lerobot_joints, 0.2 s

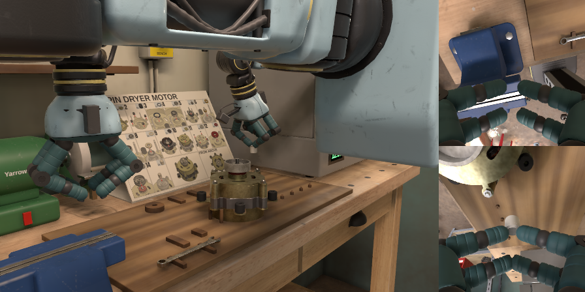R joints 95 37 -99 107 -92 103 -100, 426 -182 147, -6 -36 -93, 98 -18 1, 6, tips 19 -10 109, 19 12 110, -19 6 107, -19 -6 107. L joints 96 100 -93 140 -89 92 -65, 304 338 163, 0 0 -100, -25 -97 0, 10, tips 19 13 109, 19 -13 109, -19 -13 109, -19 13 109. Torso joints 766. Base. Camera -135 573 318, 67 -72 -18, -74 -68 0
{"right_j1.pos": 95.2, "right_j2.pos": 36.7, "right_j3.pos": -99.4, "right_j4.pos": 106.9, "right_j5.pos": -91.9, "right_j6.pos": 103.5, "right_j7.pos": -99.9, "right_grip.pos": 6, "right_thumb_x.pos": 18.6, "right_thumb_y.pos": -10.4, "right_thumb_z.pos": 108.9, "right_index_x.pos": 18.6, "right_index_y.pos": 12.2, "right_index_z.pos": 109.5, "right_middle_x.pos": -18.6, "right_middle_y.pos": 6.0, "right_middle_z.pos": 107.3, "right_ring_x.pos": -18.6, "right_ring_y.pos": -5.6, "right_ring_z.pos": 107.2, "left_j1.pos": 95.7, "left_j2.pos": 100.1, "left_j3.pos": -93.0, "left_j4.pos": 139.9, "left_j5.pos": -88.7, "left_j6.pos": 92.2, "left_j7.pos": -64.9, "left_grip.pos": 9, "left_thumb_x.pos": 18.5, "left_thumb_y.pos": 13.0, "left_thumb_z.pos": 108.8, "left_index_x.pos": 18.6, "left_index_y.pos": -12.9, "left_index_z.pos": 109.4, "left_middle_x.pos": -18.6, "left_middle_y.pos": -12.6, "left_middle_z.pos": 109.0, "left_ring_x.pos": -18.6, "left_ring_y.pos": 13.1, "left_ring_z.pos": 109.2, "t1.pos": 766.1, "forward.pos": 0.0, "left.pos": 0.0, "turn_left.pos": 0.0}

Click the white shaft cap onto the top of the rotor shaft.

{"right_j1.pos": 101.5, "right_j2.pos": 26.4, "right_j3.pos": -101.8, "right_j4.pos": 104.8, "right_j5.pos": -82.9, "right_j6.pos": 101.9, "right_j7.pos": -92.7, "right_grip.pos": 0, "right_thumb_x.pos": 18.6, "right_thumb_y.pos": -5.8, "right_thumb_z.pos": 105.9, "right_index_x.pos": 18.6, "right_index_y.pos": 2.3, "right_index_z.pos": 102.6, "right_middle_x.pos": -18.6, "right_middle_y.pos": 1.9, "right_middle_z.pos": 104.4, "right_ring_x.pos": -18.6, "right_ring_y.pos": -0.7, "right_ring_z.pos": 103.3, "left_j1.pos": 96.0, "left_j2.pos": 100.2, "left_j3.pos": -92.9, "left_j4.pos": 140.0, "left_j5.pos": -88.4, "left_j6.pos": 92.5, "left_j7.pos": -64.9, "left_grip.pos": 8, "left_thumb_x.pos": 18.5, "left_thumb_y.pos": 13.0, "left_thumb_z.pos": 108.9, "left_index_x.pos": 18.6, "left_index_y.pos": -13.2, "left_index_z.pos": 109.8, "left_middle_x.pos": -18.6, "left_middle_y.pos": -12.0, "left_middle_z.pos": 108.4, "left_ring_x.pos": -18.6, "left_ring_y.pos": 12.6, "left_ring_z.pos": 108.9, "t1.pos": 764.5, "forward.pos": 0.0, "left.pos": 0.1, "turn_left.pos": 0.0}
